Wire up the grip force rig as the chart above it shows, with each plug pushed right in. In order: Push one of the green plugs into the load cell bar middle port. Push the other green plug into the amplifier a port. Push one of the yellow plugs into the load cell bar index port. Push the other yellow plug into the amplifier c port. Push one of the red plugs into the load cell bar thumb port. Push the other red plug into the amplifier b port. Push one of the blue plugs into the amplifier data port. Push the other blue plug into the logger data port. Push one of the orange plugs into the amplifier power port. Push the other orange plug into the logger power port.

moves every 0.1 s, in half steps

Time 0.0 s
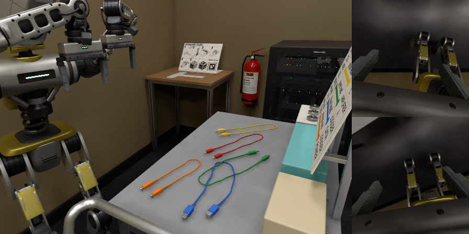C521 R431544431500600500430500428110e382512383 L445542487500600500430500428110e442496558

hold
E490510
E467536
E436568
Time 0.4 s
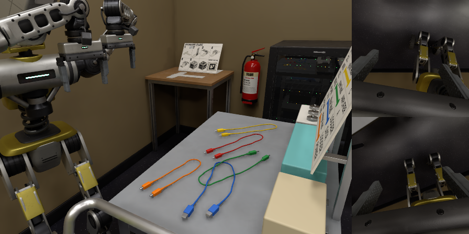C521 R431544431500600500430500428110e382512383 L445542487500600500430500428110e442496558

E413593
E405601
E419587
E447556
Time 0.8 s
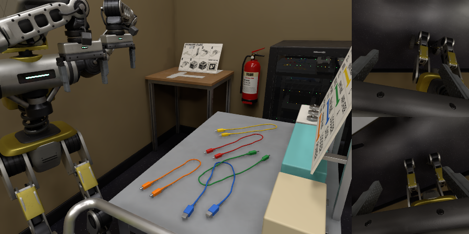C521 R431544431500600500430500428110e382512383 L445542487500600500430500428110e442496558

hold
hold
hold
hold
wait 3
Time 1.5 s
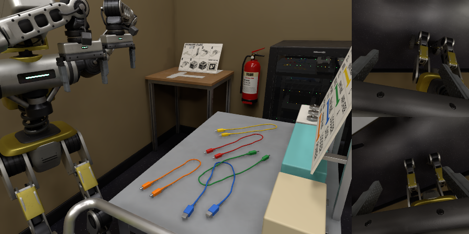C521 R431544431500600500430500428110e382512383 L445542487500600500430500428110e442496558

B500500505
B500500513
B500500523
B500500533
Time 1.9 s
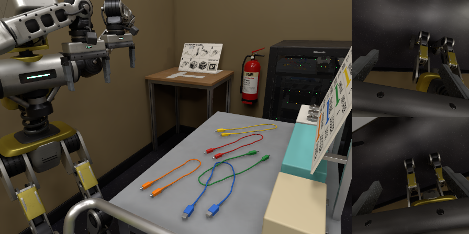C521 R433544435500600500434500425110e385512384 L444542491500600500434500425110e439496561

R501500501 B500500542
L500500503 B500500549
B500500556
B500500563
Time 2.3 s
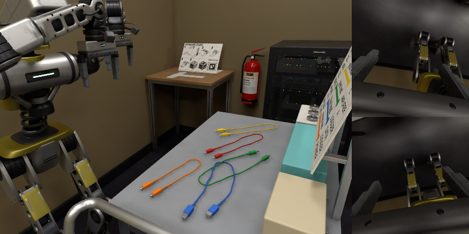C521 R439544447500600500446500416110e399512389 L441542504500600500447500416110e426496572

B500500569
B500500574
B500500577
B500500579
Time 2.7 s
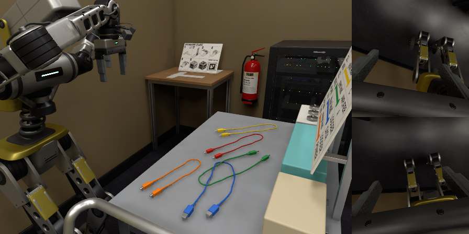C521 R444544466500600500467500406110e417512400 L433542522500600500467500406110e403496584

B500500580
B500500581
B500500580
B500500577
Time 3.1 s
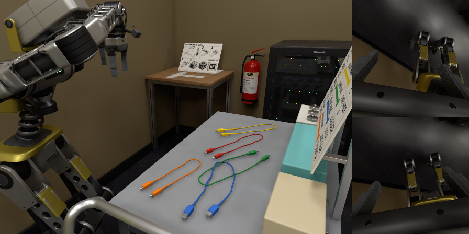C521 R445544487500600500491500400110e434512417 L420542539500600500491500400110e376496592

B500500573
B500500568
B500500563
B500500557
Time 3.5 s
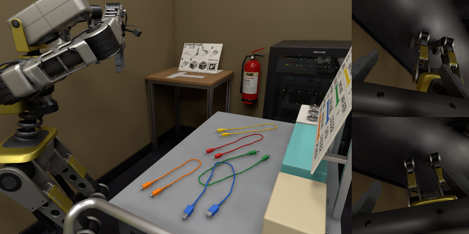C521 R441544504500600500511500401110e446512434 L406542549500600500511500401110e352496593

B500500550
B500500541
B500500532
B500500523
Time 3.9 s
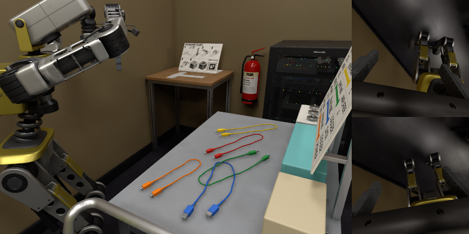C521 R437544513500600500523500403110e451512445 L397542554500600500523500403110e337496591

L502500498 B500500514
R500500498 B501500505
B507500500
B517500499
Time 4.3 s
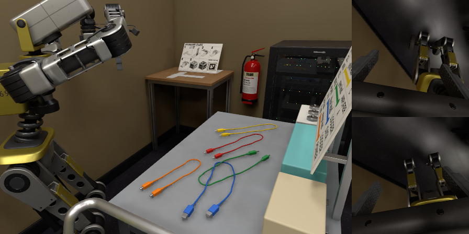C521 R438544514500600500524500403110e452512447 L398542555500600500524500403110e335496590

B529500500
B539500501
B548500501
B555500500
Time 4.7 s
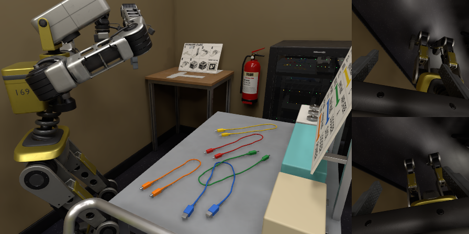C521 R456544519500600500524500403110e468512451 L416542560500600500524500403110e350496594

B560500500
B564500501
B566500501
B566500500
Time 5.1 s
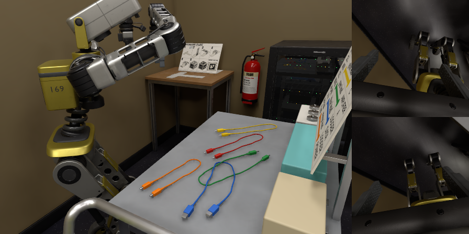C521 R484544526500600500525500403110e495512458 L443542567500600500525500403110e377496601

B564500500
B560500501
B555500501
B548500500
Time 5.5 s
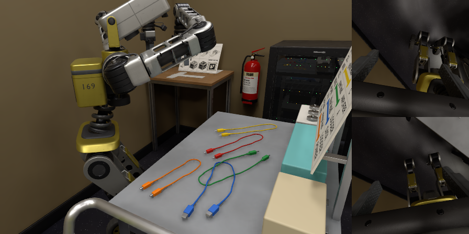C521 R509544532500600500525500403110e521512465 L468542573500600500525500403110e403496607

B539500500
B530500500
B520500500
B509500500
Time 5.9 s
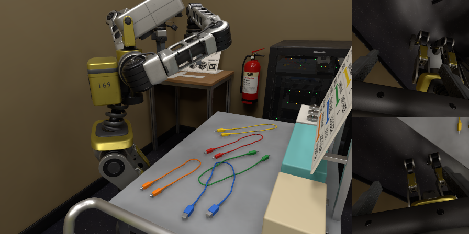C521 R520544535500600500525500403110e534512468 L480542576500600500525500403110e417496611

B501500496
B499500487
B500500475
B500500463
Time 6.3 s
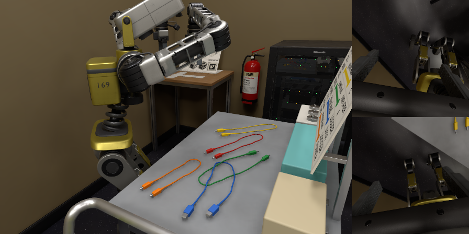C521 R522544531500600500520500402110e533512465 L483542574500600500520500402110e421496612

R502500498 L502500498 B500500453
B501500445
R500500498 B501500437
B500500431
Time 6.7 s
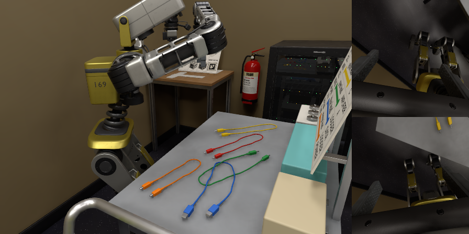C521 R526544517500600500502500400110e527512450 L496542565500600500502500400110e440496614

B500500426
L500500500 B500500423
B500500422
B500500423
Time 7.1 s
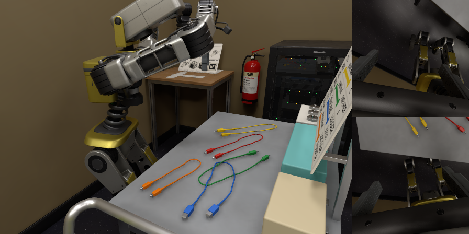C521 R528544497500600500479500402110e513512432 L510542551500600500479500402110e467496611

B500500425
B500500429
B500500435
B500500442
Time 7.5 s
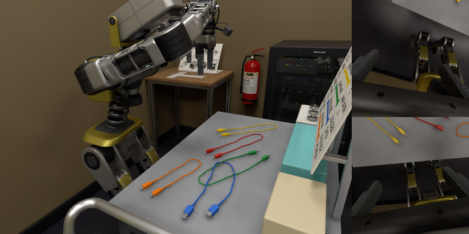C521 R526544479500600500459500409110e497512418 L520542536500600500459500409110e490496603

B500500450
B500500460
L498500501 B500500470
B500500481
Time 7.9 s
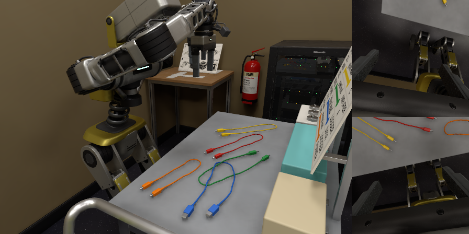C521 R523544469500600500449500414110e487512412 L523542527500600500449500414110e503496596

R501500502
L501500502
hold
hold
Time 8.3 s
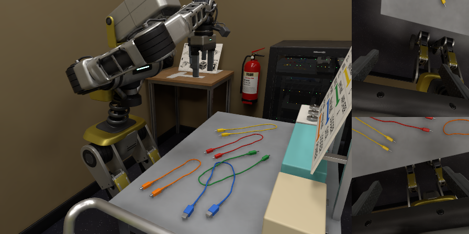C521 R523544469500600500448500414110e486512412 L524542527500600500448500414110e504496596

hold
E500498
E500481
E500452
E500423
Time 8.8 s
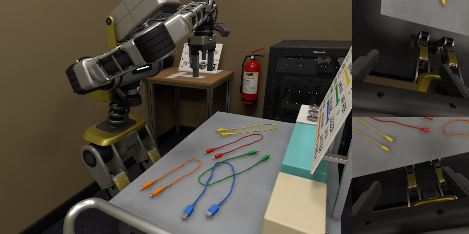C521 R523544469500600500448500414110e486512412 L524542527500600500448500414110e505496596

E500407
E500413
E500439
hold
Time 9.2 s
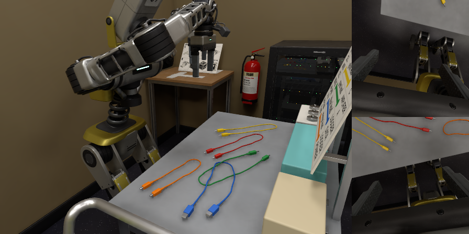C521 R523544469500600500448500414110e486512412 L524542527500600500448500414110e505496596

hold
hold
hold
hold
hold
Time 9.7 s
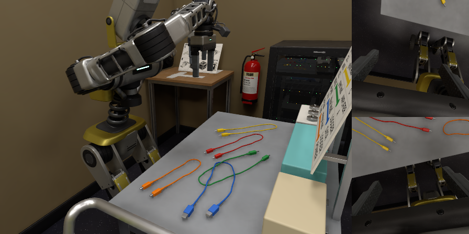C521 R523544469500600500448500414110e486512412 L524542527500600500448500414110e505496596

R495504489499500498497e488492488
R491508473499500498491e474482473
R486512457498500497500e462474460
R483516445497500495493
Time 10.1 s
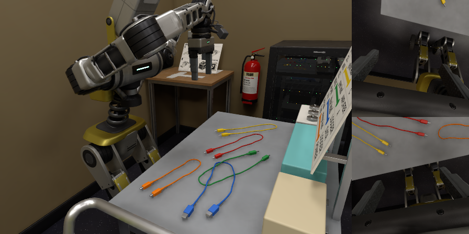C521 R521546462502600498448500414094e481509407 L524542527500600500448500414110e504496596

R479518435497500495500e460502445
R480522428497500495493
R480522428496500493500
R478524429496500493492
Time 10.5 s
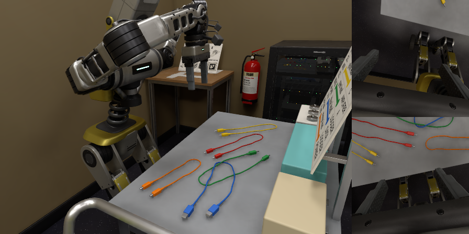C521 R516551447507600496448500414079e471511394 L524542527500600500448500414110e505496596

R476520430496500493500
R475518428494500494493
R477520427494500494500
R480524428497500495493e439520457
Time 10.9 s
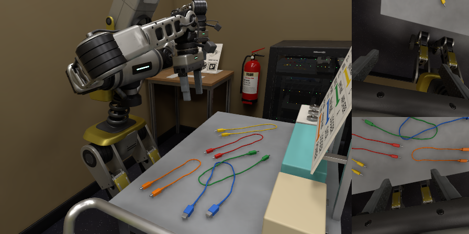C521 R511556431512599493449500414065e460516383 L524542527500600500448500414110e505496596

R480524428497500495500
R477522427494500494493
R478522429494500494500
R480522428496500493492
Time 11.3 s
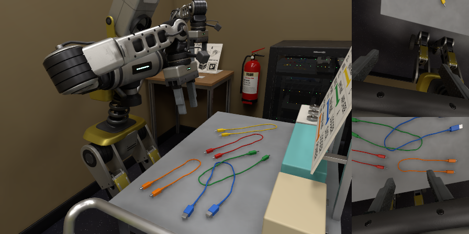C521 R506561416517598490449500414050e446522375 L524542527500600500448500414110e505496596

R479524426496500493500
R475522428496500493493
R475522428496500493500
R478522429496500493495
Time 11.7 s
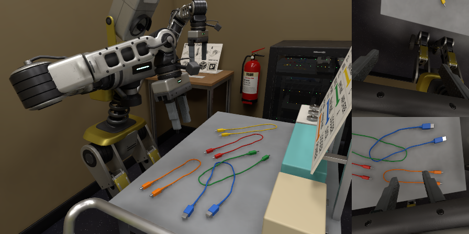C521 R501566400522597487449500414038e430528371 L524542527500600500448500414110e505496596

R482520439497500495500
R486516450495502496500
R489510462
R492506475499500498500
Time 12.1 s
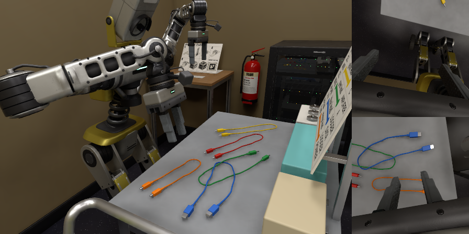C521 R498569390525596485448500414038e420532371 L524542527500600500448500414110e505496596

R496504486
R500502496500500500503
hold
R501500502500500500496
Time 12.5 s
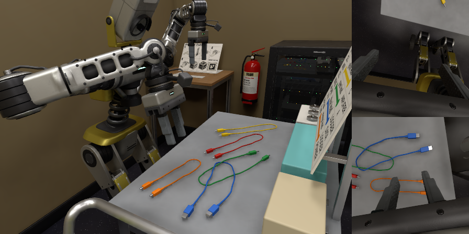C521 R498569388525596485448500414039e419533371 L524542527500600500448500414110e505496596

hold
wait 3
L500500496497496502500
L498502492493492504500
L497502488490488503500
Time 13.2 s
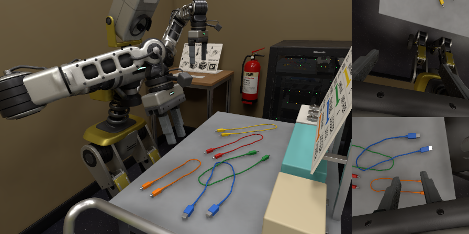C521 R498569389525596485448500414036e419533371 L523542526499600498451497413110e505496596

L497502483487484506500
L495502477485480509500
L496500474481478511500
L496498470478474513500
